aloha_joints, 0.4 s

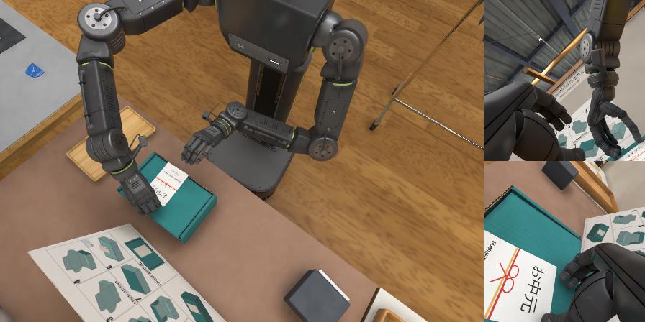R joints 90 26 -107 70 117 -41 -39, 610 -58 92, 3 -1 -100, 36 93 0, 41, tips 13 13 104, 17 67 105, 3 65 105, -11 66 102, -24 67 92. L joints 20 20 -68 117 108 67 -100, 472 -19 146, 91 -9 -41, -41 4 -91, 31, tips 13 -17 105, 17 -61 106, 3 -61 105, -11 -61 102, -23 -63 92. Torso joints 700. Base. Camera 709 240 861, -39 -16 -91, -50 87 6
[0.349, 0.341, -1.191, 2.033, 1.893, 1.162, -1.746, 0.38, 0.013, -0.017, 0.105, 0.017, -0.061, 0.106, 0.003, -0.061, 0.105, -0.011, -0.061, 0.102, -0.023, -0.063, 0.092, 1.562, 0.462, -1.869, 1.230, 2.040, -0.710, -0.676, 0.50, 0.013, 0.013, 0.104, 0.017, 0.067, 0.105, 0.003, 0.065, 0.105, -0.011, 0.066, 0.102, -0.024, 0.067, 0.092, 0.700, 0.000, 0.000, 0.000]

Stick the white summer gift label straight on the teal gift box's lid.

[0.347, 0.343, -1.191, 2.037, 1.892, 1.165, -1.748, 0.38, 0.013, -0.018, 0.104, 0.017, -0.061, 0.106, 0.003, -0.061, 0.106, -0.011, -0.061, 0.102, -0.023, -0.063, 0.092, 1.572, 0.466, -1.873, 1.239, 2.032, -0.714, -0.671, 0.46, 0.011, 0.014, 0.104, 0.019, 0.064, 0.105, 0.003, 0.065, 0.105, -0.011, 0.065, 0.102, -0.023, 0.066, 0.092, 0.700, 0.000, 0.000, 0.000]
